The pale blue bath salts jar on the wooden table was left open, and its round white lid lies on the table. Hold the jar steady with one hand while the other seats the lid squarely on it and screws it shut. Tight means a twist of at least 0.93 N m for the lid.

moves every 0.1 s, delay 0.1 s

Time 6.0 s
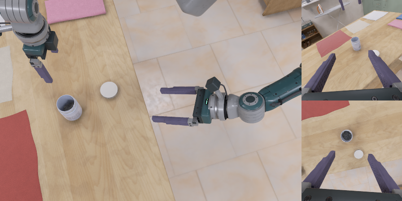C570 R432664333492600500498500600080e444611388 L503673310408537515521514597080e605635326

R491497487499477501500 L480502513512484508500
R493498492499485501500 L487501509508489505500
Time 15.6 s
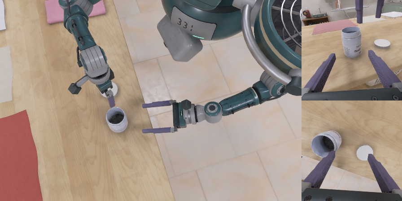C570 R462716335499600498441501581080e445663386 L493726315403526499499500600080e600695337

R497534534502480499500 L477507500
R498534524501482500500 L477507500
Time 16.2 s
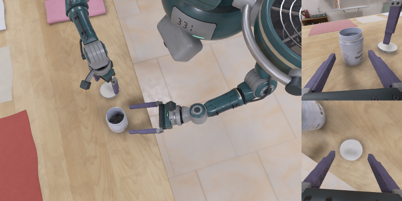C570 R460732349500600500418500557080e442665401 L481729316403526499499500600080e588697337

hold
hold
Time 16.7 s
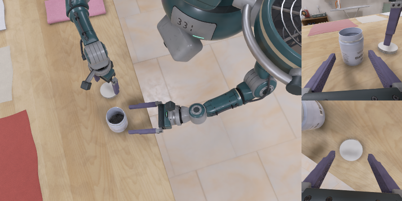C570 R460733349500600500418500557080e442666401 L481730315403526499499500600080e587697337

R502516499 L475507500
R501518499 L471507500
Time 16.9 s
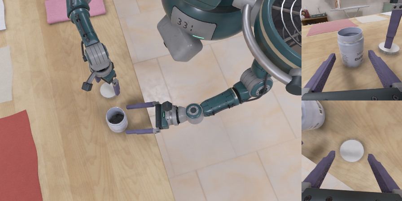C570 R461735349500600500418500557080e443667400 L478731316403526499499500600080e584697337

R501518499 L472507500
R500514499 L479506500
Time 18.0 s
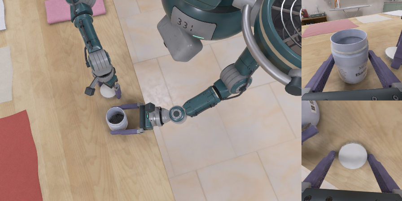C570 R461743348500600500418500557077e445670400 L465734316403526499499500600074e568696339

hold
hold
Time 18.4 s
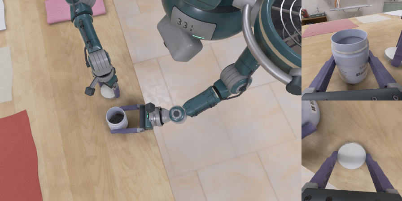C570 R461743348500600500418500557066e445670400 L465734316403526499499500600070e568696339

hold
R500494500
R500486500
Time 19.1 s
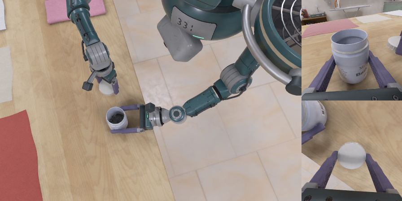C570 R461731348499600499418500557066e443666400 L465734316403526499499500600070e568696339

R507457478
R512467466501499499500
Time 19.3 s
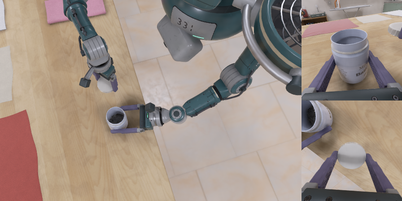C570 R462721346499600499417500556066e442663399 L465734316403526499499500600070e568696339

R516481455
R516492451500499500500
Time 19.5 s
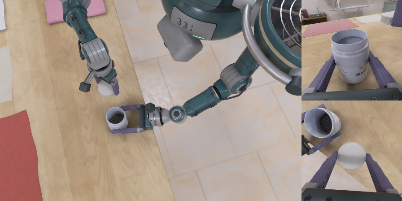C570 R464715338500600500417500556066e443662392 L465734316403526499499500600070e568696339

R515500452
R513503455
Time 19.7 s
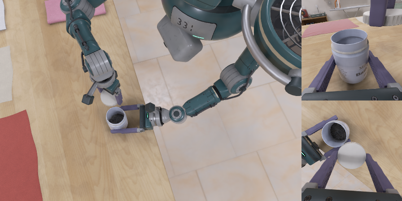C570 R468714329500600501417500556066e446662381 L465734316403526499499500600070e568696339

R509505466
R506505478
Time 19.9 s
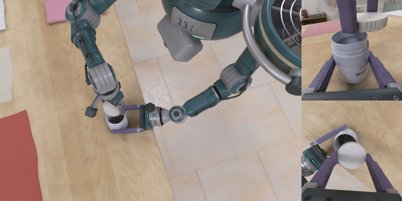C570 R470715322500600501417500556066e451662373 L465734316403526499499500600070e568696339

R502503490
R501501496
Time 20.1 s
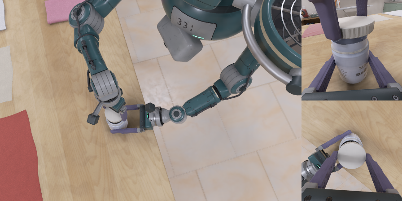C570 R471716317500600500417500555066e454662369 L465734316403526499499500600070e568696339

hold
hold
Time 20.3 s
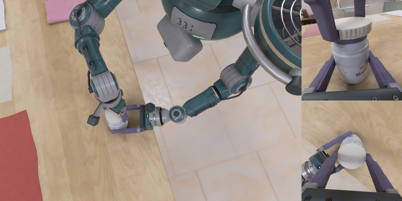C570 R471716316500600500417500555066e454662369 L465734316403526499499500600070e568696339

hold
R499501500
R499502500500501500500
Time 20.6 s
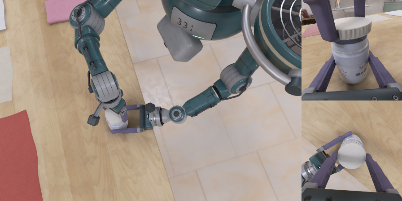C570 R471716316500600500417500555066e454662369 L465734316403526499499500600070e568696339

R499503499500503500500
R499504499500505500500
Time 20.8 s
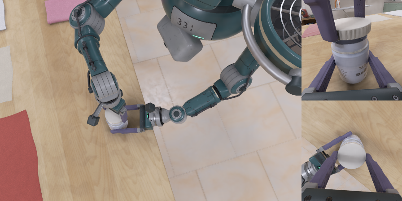C570 R471716316500600500417500556066e454662369 L465734316403526499499500600070e568696339

R500505500500507500500
R500505500500509500500
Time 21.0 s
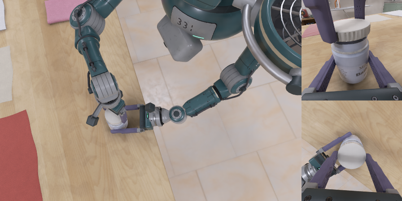C570 R471717316500600500419500558066e455662369 L465734316403526499499500600070e568696339

R500505500500511500500
R499505500500512500500
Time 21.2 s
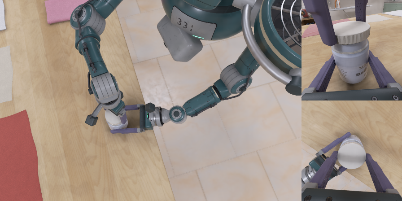C570 R471718316500600500422500563066e455663369 L465734316403526499499500600070e568696339

R499505500500511500500
R500505500500510500500
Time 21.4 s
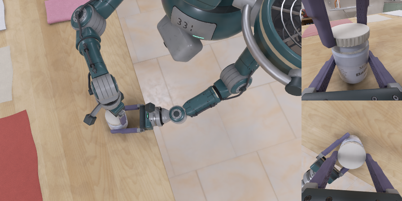C570 R471719316500600500426500568066e455664369 L465734316403526499499500600070e568696339

R500504500500508500500
hold
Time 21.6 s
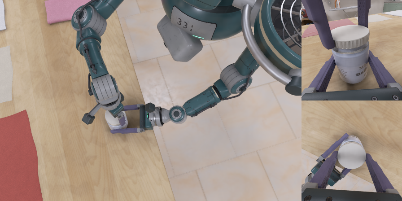C570 R471720316500600500433500574066e455664369 L465734316403526499499500600070e568696339

hold
hold
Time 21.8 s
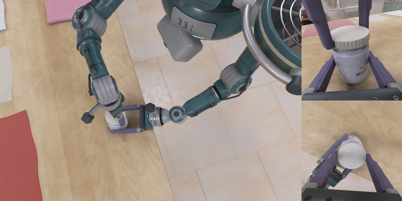C570 R471720316500600500436500576066e456664369 L465734316403525499499500600070e568696339

R500502500500506500500
R500502500500517500500
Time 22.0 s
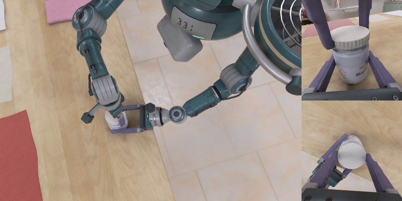C570 R471720316500600500436500577066e456664369 L465734316403525499499500600070e568696339

R500502500499532500500
R500501500499546500500
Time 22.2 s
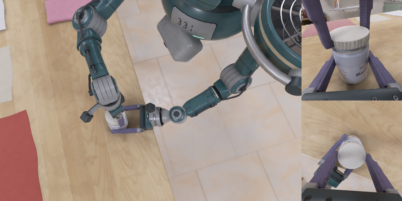C570 R471720316500600500443500582066e456665369 L465734316403525499499500600070e568696339

R500501500500554500500
R500501499500557500500
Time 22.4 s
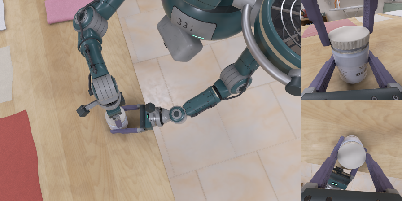C570 R471720316500600500469500595066e456666369 L465734316403525499499500600070e568696339

R500501499500557500500
R500501500500557500500
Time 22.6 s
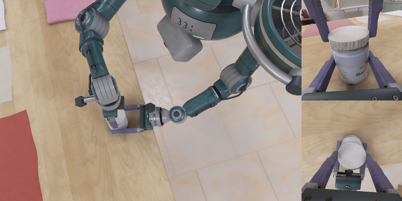C570 R471720316500600500508500600066e457667369 L465734316403525499499500600070e568696339

R500501500499558501500
R500501499500558501500
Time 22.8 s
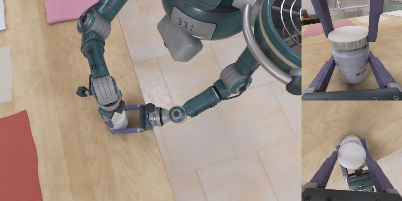C570 R471720315500600500536500593066e458669369 L465734316403525499499500600070e568696339

R499501499500557500500 L500500500500499499500
R499501499500557500500
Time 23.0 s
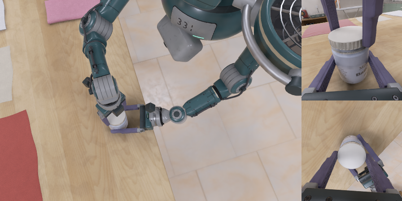C570 R471720315500600500576500565066e460671369 L466734316403525499499500600070e568696340

R499501500499557501500
R499501500500558501500
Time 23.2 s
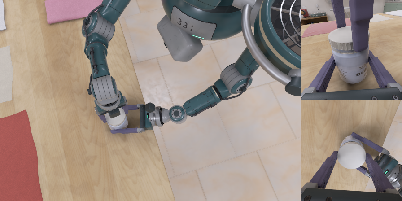C570 R471720315501600500595499531066e461672369 L465734316403526499498500600070e569696339

R499501499500558501500
R499501499500558501500
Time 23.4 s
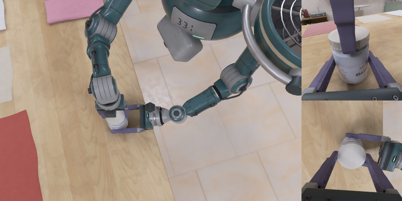C570 R470720315500600500600500492066e463674369 L466734316403526499498500600070e569696340

R499501499500557501500
R499501500500558501500
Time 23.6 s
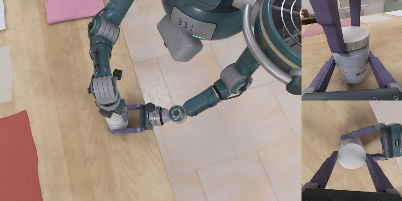C570 R470720315501600500589500455066e465676369 L465734316403526499498500600070e569696339

R499501500500558501500
R499501500500556501500
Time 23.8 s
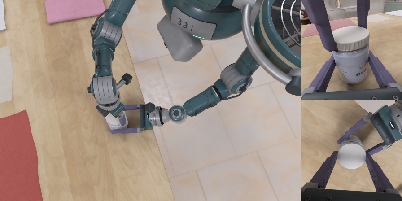C570 R470720315501600500565500424066e467677368 L465734316403526499498500600070e569696339

R499501500500553501500
R499501500500547501500
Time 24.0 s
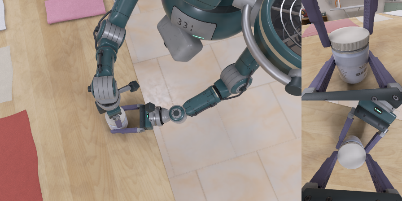C570 R470720316501600500531500405066e470679368 L465734316403526499498500600070e569696339

R499501500500541501500
R499501500500533500500
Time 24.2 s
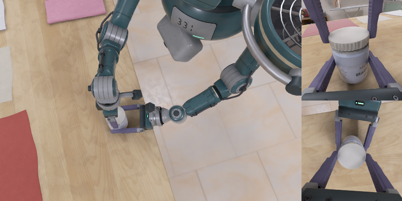C570 R470720316500600500498500400066e471680368 L465734316403526499499500600070e569696339

R499501500500526500500
R500501500500520501500
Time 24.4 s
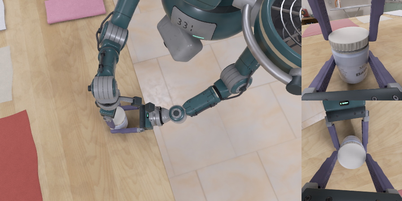C570 R470720316501600500474500403066e471680368 L465734316403526499499500600070e569696339

R500501500500516501500
R499501500500514501500
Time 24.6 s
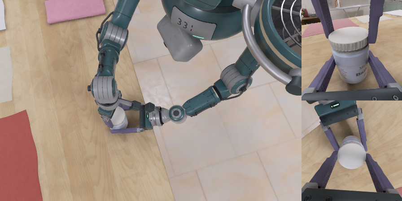C570 R470720316501600500461500408066e471680368 L465734316403526499499500600070e569696339

R499501500500514500500
R499501500500514500500
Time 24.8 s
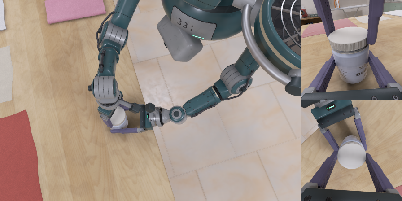C570 R470720316500600500454500411066e471680368 L466734316403526500500500600070e569696339

R499501500500515501500
R499502499500513501500
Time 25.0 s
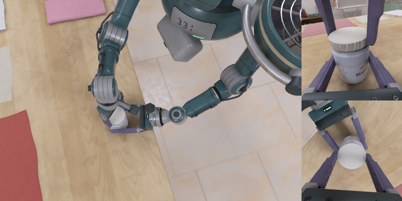C570 R470720316501600500449500414066e471680368 L466734316403526501501500600070e568695339

R499501499500511501500
R499501499500509500500
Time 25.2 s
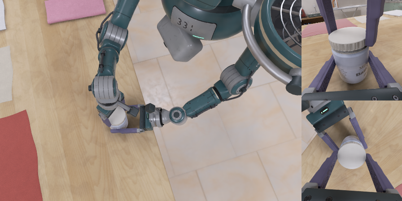C570 R470720316500600500441500419066e471680368 L466734316403526502502500600070e568695338

R500500500500498500500 L500500500500500500500
hold
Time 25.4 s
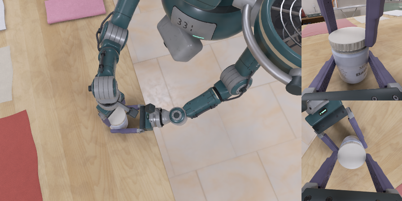C570 R470720316501600500439500421066e471680368 L466734316404526502502500600070e568695338

hold
hold
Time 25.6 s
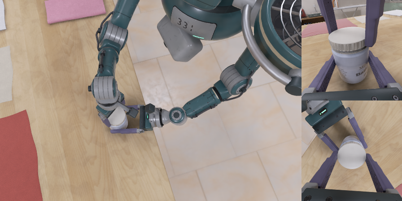C570 R470720316500600500440500420066e471680368 L466734316403526501501500600070e568695339

R500500500500499500500
L500500501500501500514
hold
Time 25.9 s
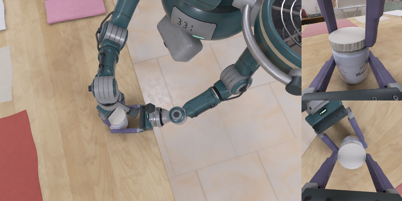C570 R470720316500600500440500420066e471680368 L466734316403526501501500600070e568695339

R500500500500498500500
hold
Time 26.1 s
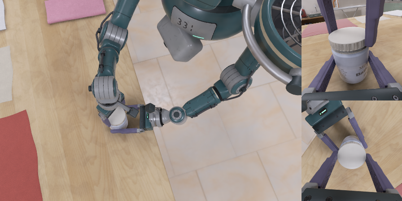C570 R470720316500600500441500420066e471680368 L466734316403526501501500600075e568695339

L503499499
L510497499
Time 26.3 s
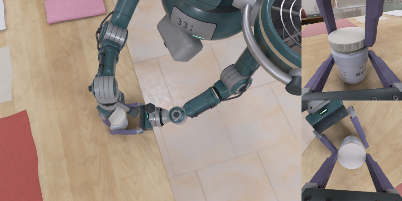C570 R470720316500600500442500419066e471680368 L466734316403526502502500600080e568695339

R500498500 L520494499
R500494500e489492501 L533490499
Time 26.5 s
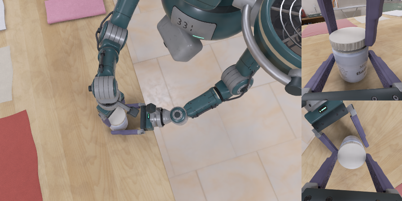C570 R470720316500600500442500419066e471680368 L467733316403526502502500600080e570696338

R495489501e479486502 L541486499
R484486503500501500500e474482505 L543480499
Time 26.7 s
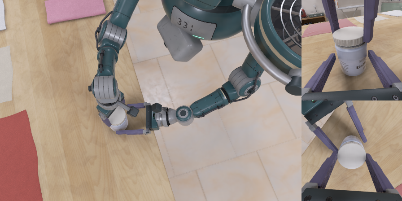C570 R470720316500600500442500419066e469679368 L473732316404526502502500600080e578697337

R472486507e472481509 L538478499
R460489509e469479514 L528480499
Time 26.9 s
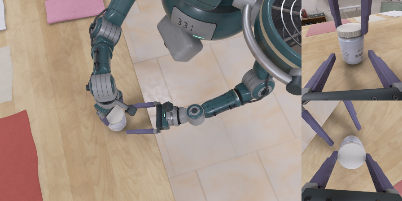C570 R468717317500600500441500419066e464675369 L482728316404527501501500600080e589696335

R452493511e468477517 L517486499
R447496513e474480517 L506492500
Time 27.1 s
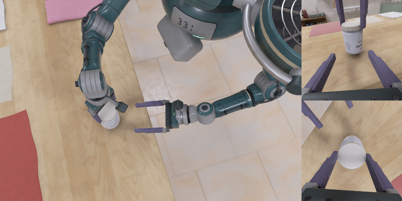C570 R461715318501600500441500419066e458671371 L488724315404527502502500600080e596694333

R446498513e481483514
R447501512
